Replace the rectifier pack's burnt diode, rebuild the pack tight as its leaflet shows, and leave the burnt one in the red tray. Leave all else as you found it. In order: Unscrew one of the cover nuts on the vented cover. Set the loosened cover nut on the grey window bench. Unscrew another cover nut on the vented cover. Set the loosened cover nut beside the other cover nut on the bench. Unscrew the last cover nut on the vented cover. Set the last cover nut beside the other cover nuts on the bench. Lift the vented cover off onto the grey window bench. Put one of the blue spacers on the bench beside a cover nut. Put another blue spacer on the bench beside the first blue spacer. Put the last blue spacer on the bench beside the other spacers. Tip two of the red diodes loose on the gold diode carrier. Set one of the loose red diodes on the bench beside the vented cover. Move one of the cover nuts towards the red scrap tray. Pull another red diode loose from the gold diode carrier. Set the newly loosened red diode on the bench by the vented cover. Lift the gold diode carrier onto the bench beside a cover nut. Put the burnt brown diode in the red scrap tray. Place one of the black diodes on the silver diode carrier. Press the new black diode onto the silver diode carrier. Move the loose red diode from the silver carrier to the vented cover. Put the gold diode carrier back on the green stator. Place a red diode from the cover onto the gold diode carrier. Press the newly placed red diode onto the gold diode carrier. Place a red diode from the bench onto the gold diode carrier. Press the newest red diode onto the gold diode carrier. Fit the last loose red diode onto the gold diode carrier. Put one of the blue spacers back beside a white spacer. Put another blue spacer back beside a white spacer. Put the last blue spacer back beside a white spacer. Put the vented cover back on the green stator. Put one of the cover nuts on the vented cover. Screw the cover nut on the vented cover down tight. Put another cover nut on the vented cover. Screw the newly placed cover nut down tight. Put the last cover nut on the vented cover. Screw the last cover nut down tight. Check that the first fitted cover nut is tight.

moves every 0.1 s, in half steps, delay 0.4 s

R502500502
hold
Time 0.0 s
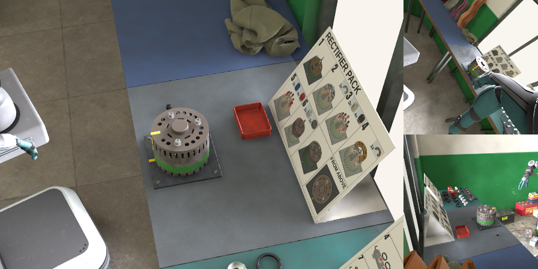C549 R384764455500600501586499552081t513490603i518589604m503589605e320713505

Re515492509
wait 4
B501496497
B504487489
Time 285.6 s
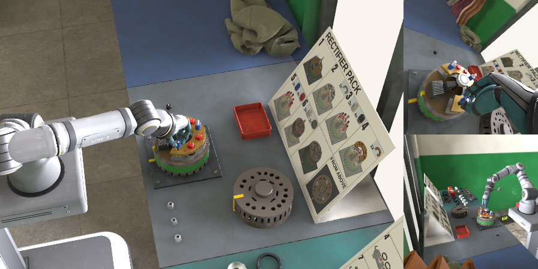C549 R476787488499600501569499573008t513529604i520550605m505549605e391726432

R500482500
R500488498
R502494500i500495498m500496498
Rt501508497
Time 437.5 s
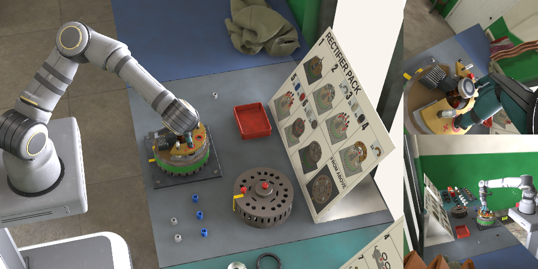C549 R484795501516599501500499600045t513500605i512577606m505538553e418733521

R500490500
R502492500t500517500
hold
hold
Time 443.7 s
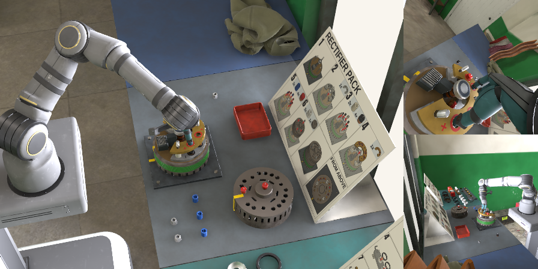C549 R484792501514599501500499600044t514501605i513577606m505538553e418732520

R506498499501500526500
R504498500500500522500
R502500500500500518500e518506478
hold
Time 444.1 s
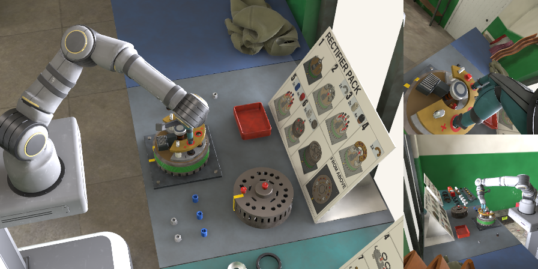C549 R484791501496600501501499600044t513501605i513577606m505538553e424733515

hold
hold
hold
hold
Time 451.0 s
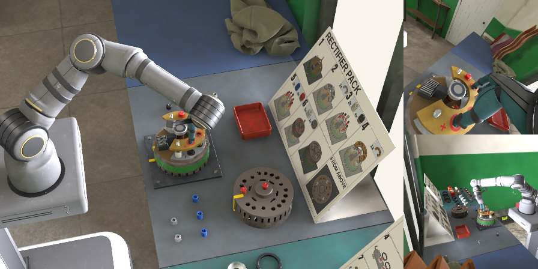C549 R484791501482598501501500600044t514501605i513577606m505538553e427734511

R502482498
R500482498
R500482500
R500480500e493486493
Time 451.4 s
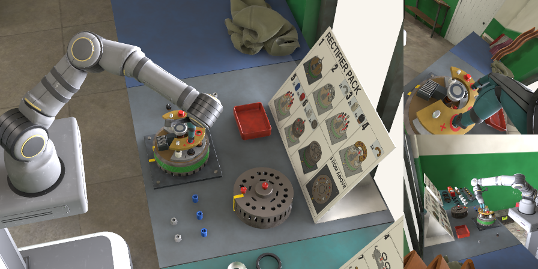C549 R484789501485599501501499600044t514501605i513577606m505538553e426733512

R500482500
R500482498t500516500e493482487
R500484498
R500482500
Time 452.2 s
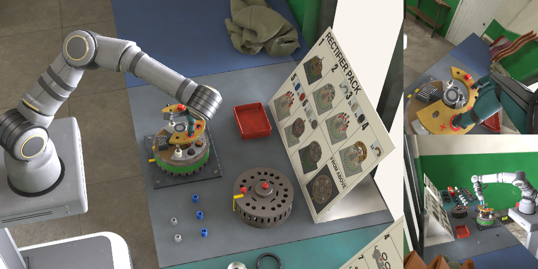C549 R484783501486599501500499600044t514501605i513577606m505538553e424729509

hold
R501498514
R505496530
R507494554
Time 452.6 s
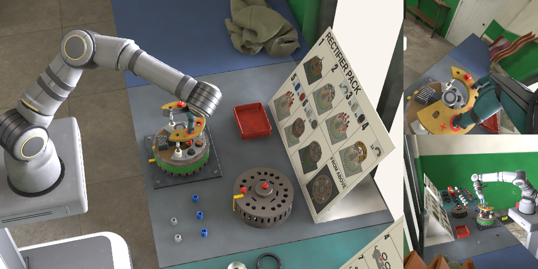C549 R484781501486599501500499600044t514501605i513577606m505538553e424728509

R511496569
R512496579
R512498581
R514502581
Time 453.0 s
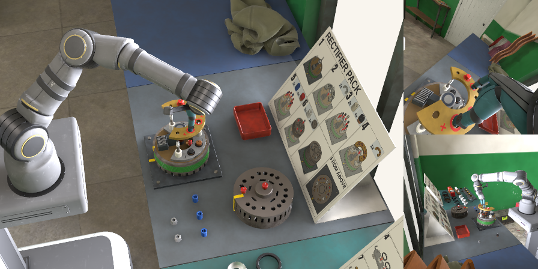C549 R484781504486599501500499600044t514501605i513577606m505538553e423728510

R514506583
R514508583502502498500
R514512581502502496500
R514518579
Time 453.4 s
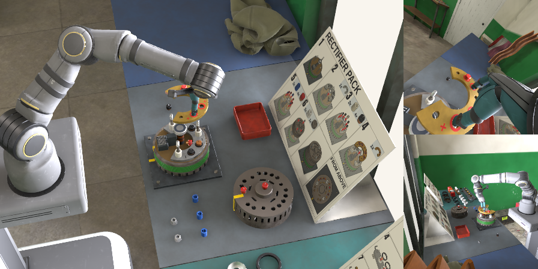C549 R487780518486599501500499600044t514501605i513577606m505538553e421729513

R516524575500500496500
R517530573502500496500
R517538569501500494500
R516550561501500494500
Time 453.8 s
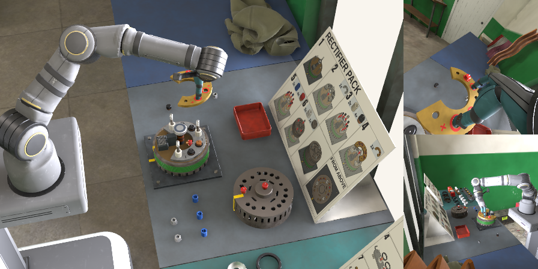C549 R489782533486599501501499600044t513501605i513577606m505538553e421732517

R513560549499500494500
R510568537501500494500
R507572527501500494500
R506564516
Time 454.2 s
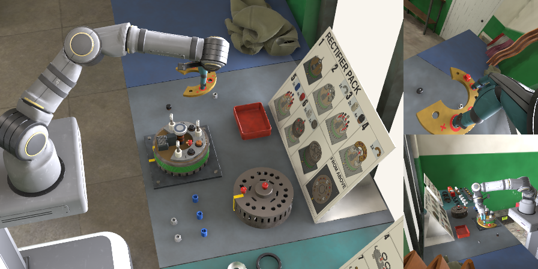C549 R492788547489599501501499600044t513501605i513577606m505538553e422737520

R503552506500500496500
R502542500
R500536498
R502528498
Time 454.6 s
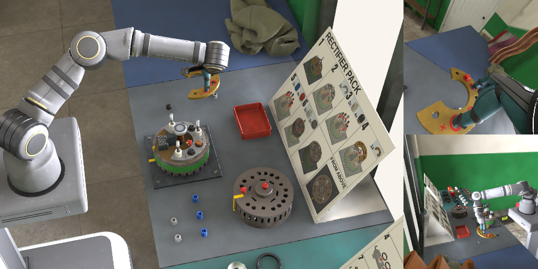C549 R494800555492600501500499600044t513501605i513577606m505538553e423743524

R502520498
R500510498
hold
hold
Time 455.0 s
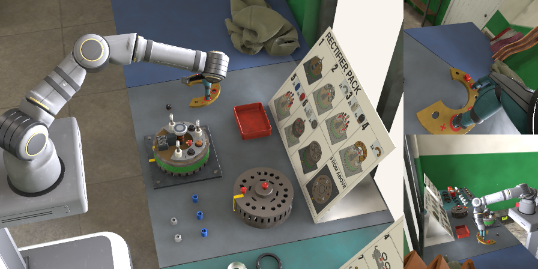C549 R495809556494600500500500600044t513501605i513577606m505538553e424746525

hold
R500502498500500498500
R500506498
R500508498502500496500
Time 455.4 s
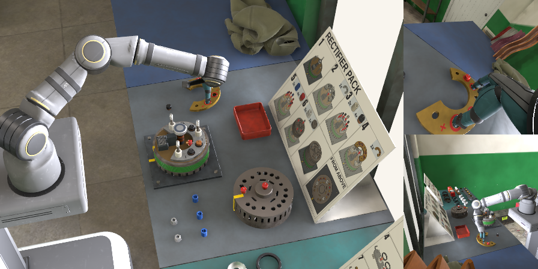C549 R495812556494600501500499600044t513501605i513577606m505538553e424748525

R500508498502500496500
R498506498501500494500
R498504498499500494500
R498502498499500492500
R500502498499500492500
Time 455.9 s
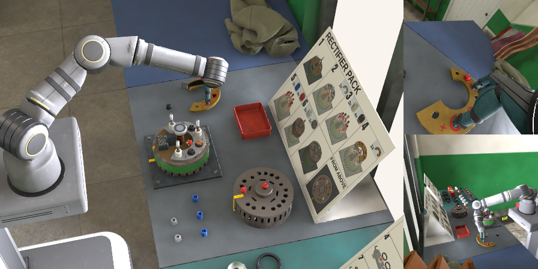C549 R495814556496600501500499600044t513501605i513577606m505538553e423748526

hold
hold
R500502498
hold
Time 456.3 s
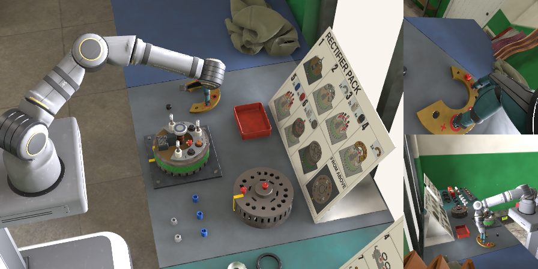C549 R495814556500600501500499600044t513501605i513577606m505538553e422747527

hold
R500504498500500496500t500512500i501488500
R500504498499500492500t500504500i500496500
Rt500499500i500501500
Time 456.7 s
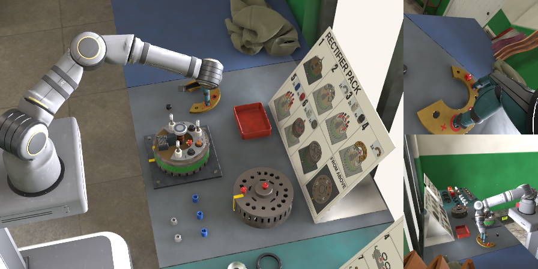C549 R495814556502600501500499600044t513501605i513577606m505538553e421746527

R500502498t500499500i500501500
Rt500498500i500501500
hold
hold
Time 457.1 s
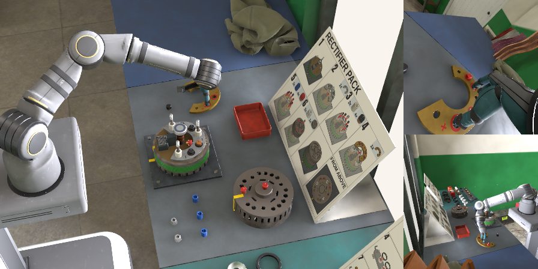C549 R495815556505600501500499600045t513500604i513578605m505538553e420746528

R500498498500500496500i500500501
R498496498501500492500
R498492498
R500488498
R500488498
R500486500
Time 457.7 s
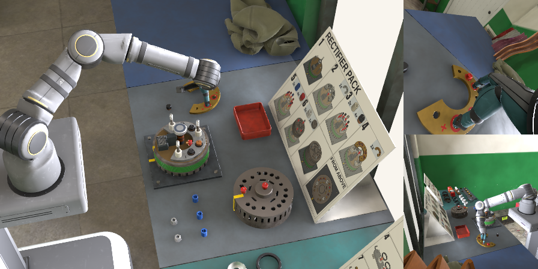C549 R495815556506600500500500600047t513499605i513579606m505538553e419745528

R498486500
R498486500t501499501
R500490498
hold
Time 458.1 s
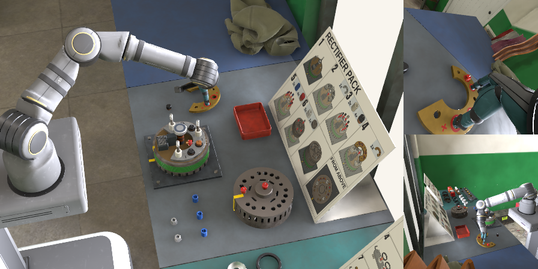C549 R495813556509600501500499600047t513499605i513579606m505538553e418744529

hold
hold
R500498496508500499500t499500499
R500500496516498500500
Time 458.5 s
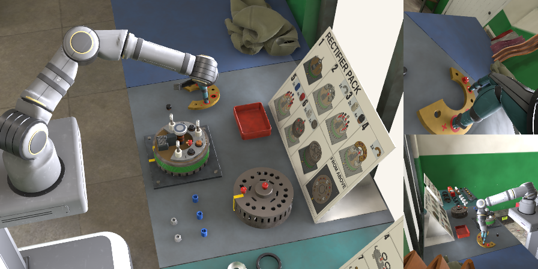C549 R494811556509600501500499600048t514498605i513579606m505538553e417743529

R499500494522498500500
R501502494524498500500t499500499
R501500492526498499500
R501498492526496499500
R501494492524498500500
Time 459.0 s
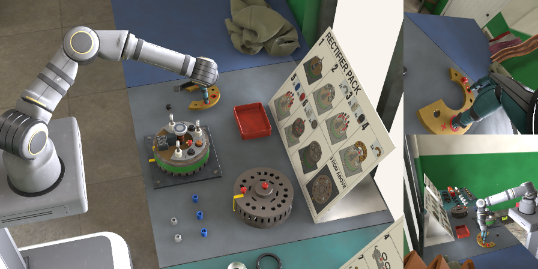C549 R494811556509599505500495600047t514498605i513579606m505538553e418742528

R499492494520498500500e512504495
R500490496514498501500
R498490496508498501500e500508504
R498488498t500501501
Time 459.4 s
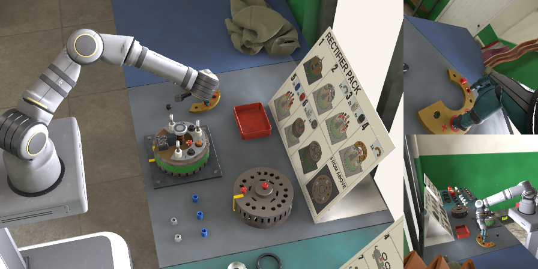C549 R494811556509597521498479598047t513498604i513579606m505538553e420742525

R498486498
R498484498
R500486498
hold
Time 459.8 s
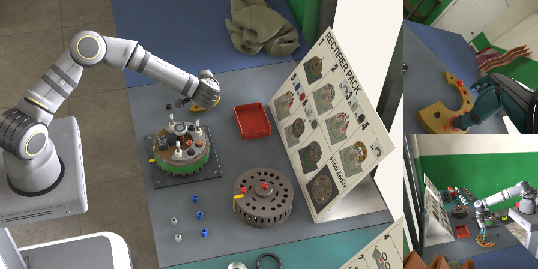C549 R494809555509595531497469595047t513498604i513579606m505538553e422743525

Rt500499500i500501500m500499503
R500498498i500501499m500499506
Rt500498499i500502499m500498506
Rm500500506
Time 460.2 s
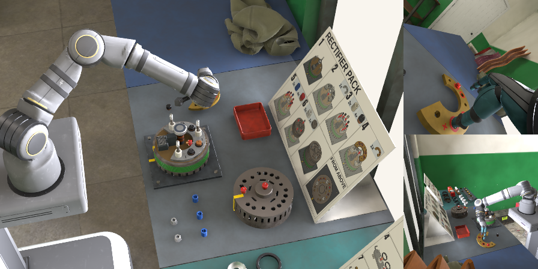C549 R494807555509595531497469595047t513499605i513579606m505538553e421742525

hold
Rt500499500i501502500m500500506
Rt500497500i503504500m499504520
Rt500494499i506506499m499524538
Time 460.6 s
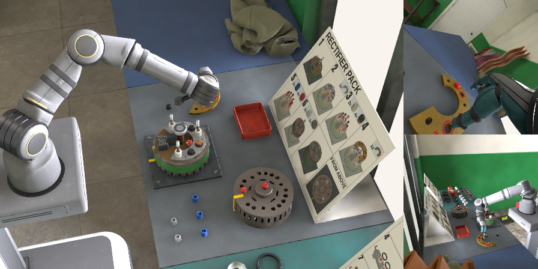C549 R494806555509595531497469595047t513498605i513580606m505536558e421741525

Rt500493499i506506499m500544538
Rm501548524
Rm501531507
Rm501516500
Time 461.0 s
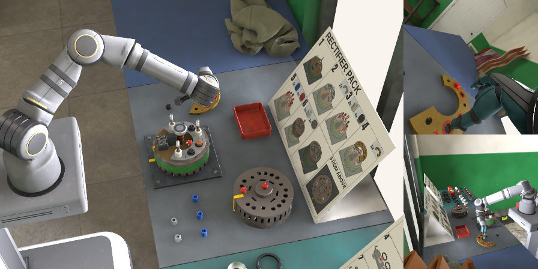C549 R494806555509595531497469595053t513495604i515584605m504537573e421741525

hold
R502496498t500503501i500497501m500499500
R501482494496504502500t500502500i500499500m500498500
R503462488490510505500t500507502i500497501m500495501
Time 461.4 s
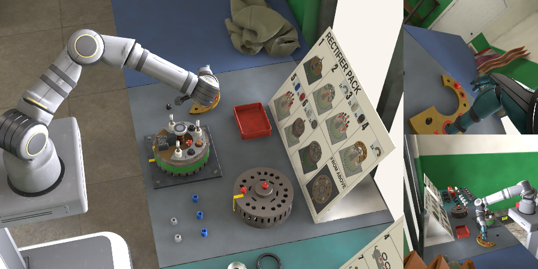C549 R494806555509595531497469595081t513489603i520589604m505585605e421741525

R504438478483516508500t500503500i500495500m500496500
R507422465477522510500t500507501i500489501m500491500
R509420447475528513500t500511500i500488500m500489500
R509428435477530512500t499512500i500489500m500488500
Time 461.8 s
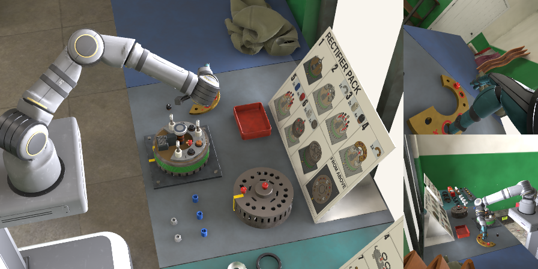C549 R494806555509595531498469595081t513491604i520587605m505587605e421741525

R506438425479530512500t499510500i500489500m500488500
R506444417483530510500t500510500i500489500m500488500
R505454411485532510500t500511500i500489500m500488500
R505464407489532507500t500510500i500489500m500492500
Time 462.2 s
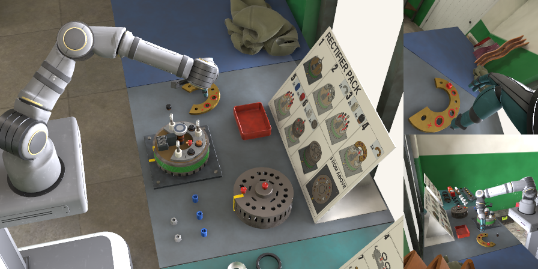C549 R495793549506598517512482598066t513499605i520577606m505578605e416735524

R500478403493532507500t500510500i500494500m500494500
R496490400496534502500t500504500i500496500m500496500
R490498399498534502500t500504500
R486502399498532500500t500503499i500497499m500497499e493490495
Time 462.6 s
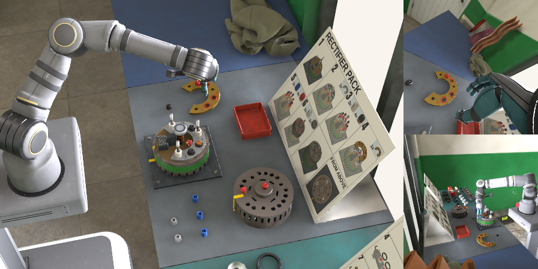C549 R496783533501600505532495595039t513512605i520564606m505563606e413730522

R480504400498532500500i500499500m500499500
R474512406498530500500
R473536434500520500500
R476558466
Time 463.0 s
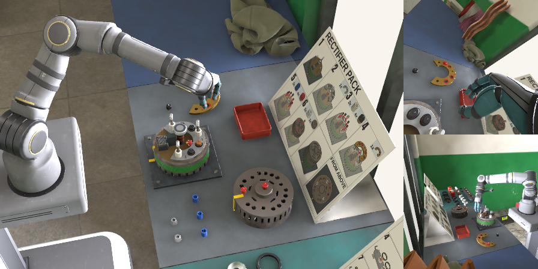C549 R496780515499600502552499586025t513520605i520557606m505557606e412727519

R487562489
R494548499e511516509
R500534500
R500524500
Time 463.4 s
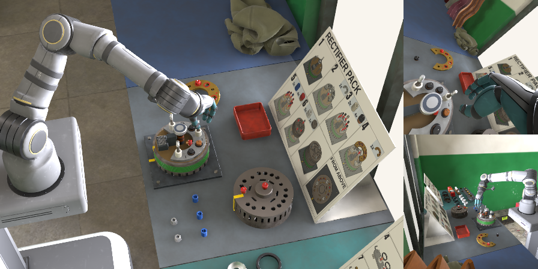C549 R491783498500600502566499575021t513523604i520556606m505556605e411725518

hold
hold
hold
R502508500
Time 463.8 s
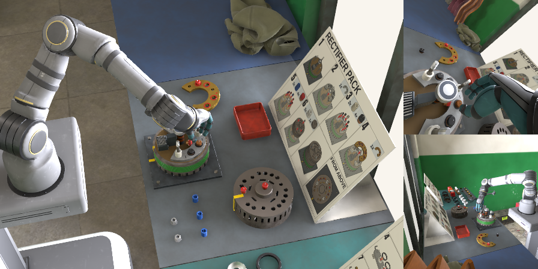C549 R489793497500600502567499574021t513523604i520556606m505556605e412727520

R504516500
R502520500
R502518498
R500516498
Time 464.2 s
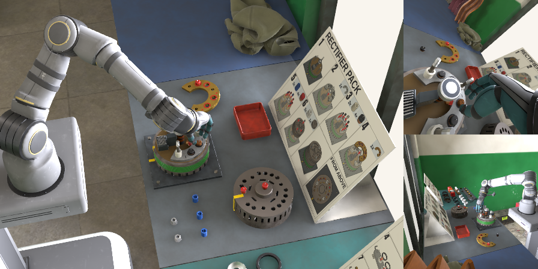C549 R489795497500600502567499574021t513523604i520556606m505556605e413727520

R500512498
R500508500
hold
Rt500500501i501500500
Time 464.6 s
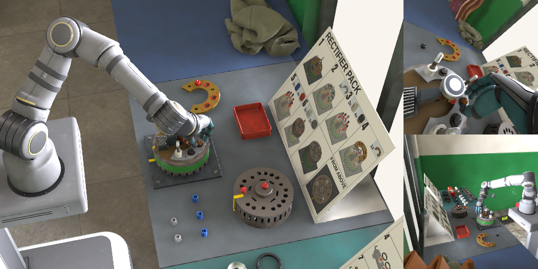C549 R490798497500600502567499574021t513523604i520556606m505556605e414728520

hold
Rm500501500
hold
Rt500499500
Rt500503500i500497500m500497500
Rt500505500i500494500m500495500
Rm500495500
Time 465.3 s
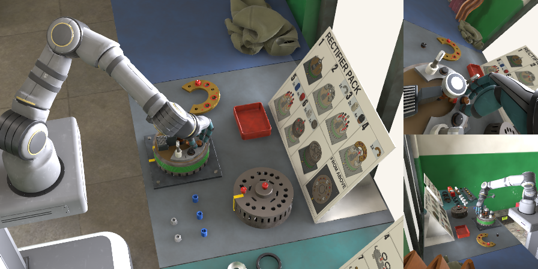C549 R490798497500600501567499574020t513523605i520556605m505557605e414729520

Rt500506500i499494500m500495500
R502508500i499498500m500497500
Rt501508498i499496499m500497499
Rt501514495i499494497m500496497
Rt502518493i499491496m500494496
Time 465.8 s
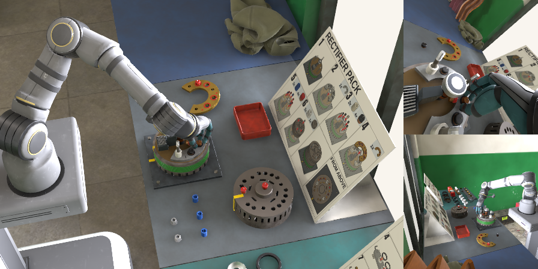C549 R489798497500600501567499574014t513525605i521551606m505552605e414729520

Rt501513496i499494498m500497498
Rt501507498i499497499m500499500
R502506502
R502504502
R502502502
